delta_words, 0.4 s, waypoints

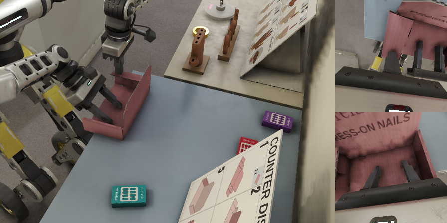R -134 736 681, 67 71 -22, -31 0 -95, 56. L -123 679 800, -7 100 2, -31 0 -95, 0. Base. Camera 753, 2 73 68, 100 -3 0

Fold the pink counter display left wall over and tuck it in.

R down 8 tipleft 1 L left 5 down 8 near 15 tipaway 0 open 1
